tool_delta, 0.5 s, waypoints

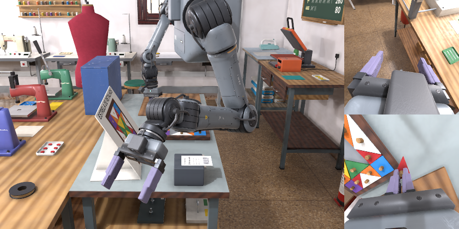R -100 574 1677, 9 100 -3, -89 10 44, 11. L -105 394 600, -40 64 -66, -86 0 52, 94. Base. Camera 1489, 0 34 94, 100 0 0

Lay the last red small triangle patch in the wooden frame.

R612345522493499478489 L500500500 B500500500
